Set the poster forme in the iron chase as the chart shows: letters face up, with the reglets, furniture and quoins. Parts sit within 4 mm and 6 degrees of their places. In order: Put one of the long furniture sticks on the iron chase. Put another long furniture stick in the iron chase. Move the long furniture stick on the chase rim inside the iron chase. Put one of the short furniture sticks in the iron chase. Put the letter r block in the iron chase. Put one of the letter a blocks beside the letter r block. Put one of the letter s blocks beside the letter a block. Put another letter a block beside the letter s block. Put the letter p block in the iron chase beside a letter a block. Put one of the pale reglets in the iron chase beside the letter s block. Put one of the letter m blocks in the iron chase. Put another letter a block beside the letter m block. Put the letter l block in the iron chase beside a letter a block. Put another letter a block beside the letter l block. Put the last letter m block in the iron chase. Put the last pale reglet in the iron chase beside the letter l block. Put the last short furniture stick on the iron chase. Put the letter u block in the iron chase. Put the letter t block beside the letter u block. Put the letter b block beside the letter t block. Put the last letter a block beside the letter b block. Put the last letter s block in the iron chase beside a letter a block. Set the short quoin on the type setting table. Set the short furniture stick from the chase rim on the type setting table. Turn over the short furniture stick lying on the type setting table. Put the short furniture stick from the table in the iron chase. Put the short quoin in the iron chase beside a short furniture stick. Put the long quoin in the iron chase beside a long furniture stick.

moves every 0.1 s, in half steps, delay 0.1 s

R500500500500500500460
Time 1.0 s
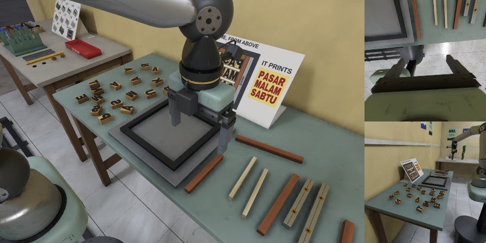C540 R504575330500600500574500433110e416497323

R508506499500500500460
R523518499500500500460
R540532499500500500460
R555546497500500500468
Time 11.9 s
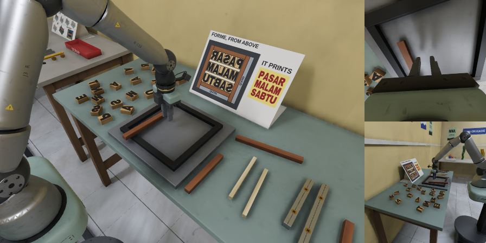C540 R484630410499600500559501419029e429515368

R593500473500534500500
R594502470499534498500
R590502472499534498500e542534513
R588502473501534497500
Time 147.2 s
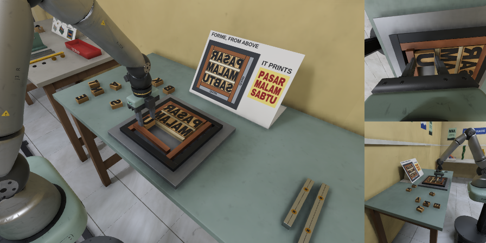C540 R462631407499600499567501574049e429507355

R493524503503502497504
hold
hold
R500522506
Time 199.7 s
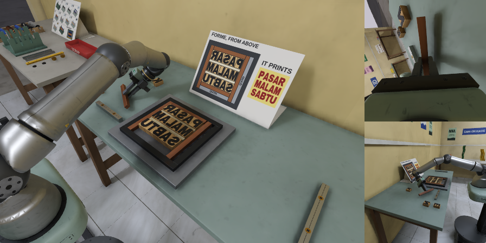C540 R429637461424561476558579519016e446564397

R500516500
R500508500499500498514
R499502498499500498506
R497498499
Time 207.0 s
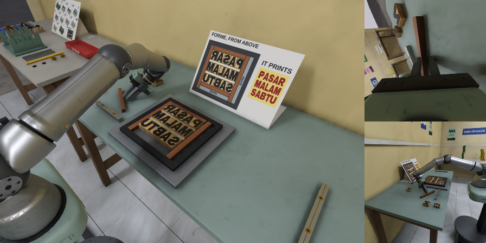C540 R429640460424561477558579518021e447565397

R520496507
R517490504
R510480503
R503474501501500497500
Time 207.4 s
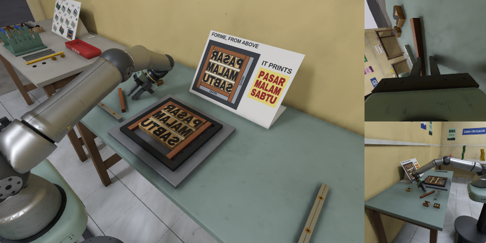C540 R434639461424561477558579518021e447568397

R503478501505500485500
R503484501509500470500
R497486499512500456500
R492486497516500448511
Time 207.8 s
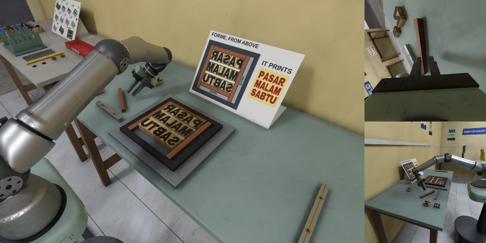C540 R434634462432570479567571521021e445558395

R487490495517500446500
R484500493516500444500
R484504493515500446500
R487504495514500449500
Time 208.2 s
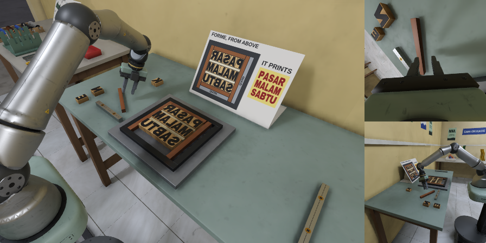C540 R432633460466594490589535528032e430535390

R492506497513500458500
R496508500509498470500
R500506500504500483500
R500502500
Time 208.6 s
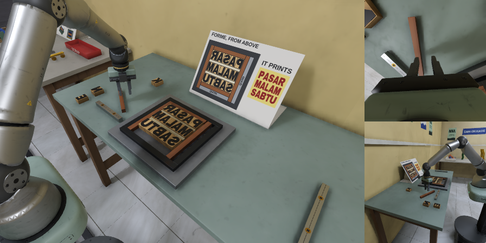C540 R430634460497600499595503530032e416525386

hold
hold
R480502499500498500500
R465504499
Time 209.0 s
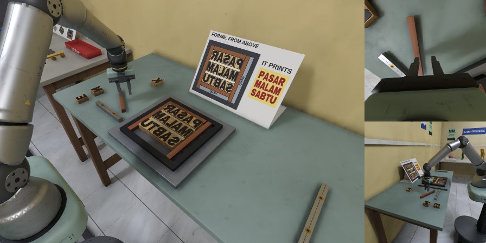C540 R430635460500600500596500529032e414525386

R472508501
R488512498
R497520497
R497524499
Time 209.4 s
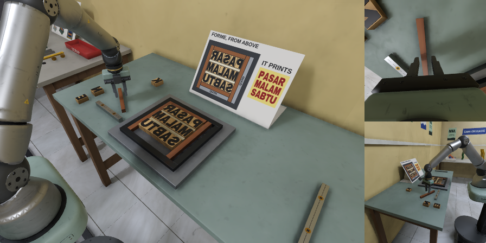C540 R425636459500600500595500530032e412525387

R501522502
R503514501
R505508502
R505502502
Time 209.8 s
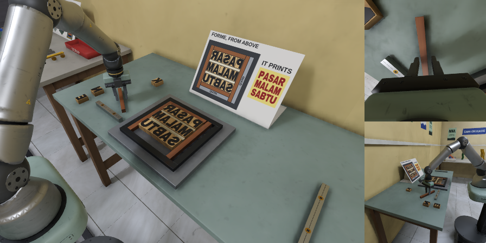C540 R425641459500600500595500530032e413527389

R505496502
R507492501
R507492501
R507494501
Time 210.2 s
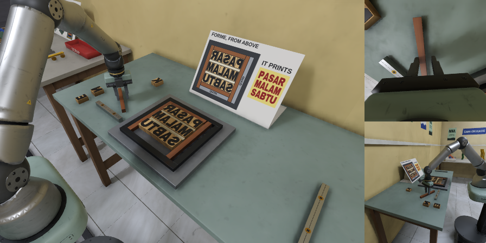C540 R426640460500600500595500530032e413527389

R508496503
R508496503
R508496503
R510498503
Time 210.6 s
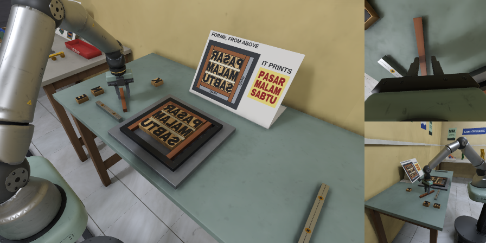C540 R428639460499600500595501530032e414527388

R512500502
R512500504
R512500504
R510500504
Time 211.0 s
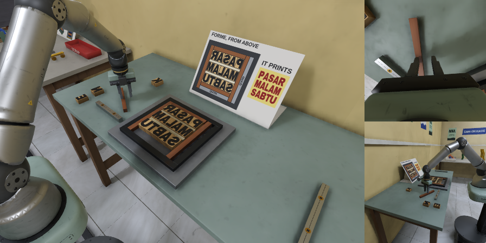C540 R430639461499600500595501530032e415528389

R506492504
R502484499
R493484492
R486488486
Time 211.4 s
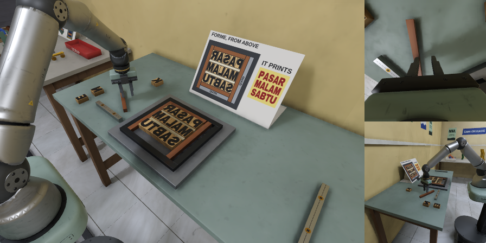C540 R431637462500600500595500530032e416527388

R487492488
R491496493
hold
hold
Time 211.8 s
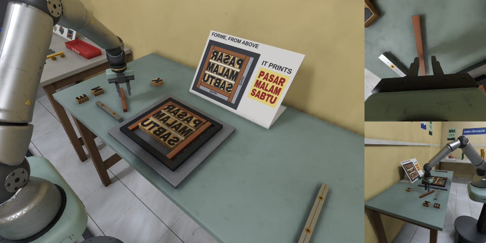C540 R429635459500600500595500530032e414525386

hold
R488502498500500500496
R480504498
R484512498
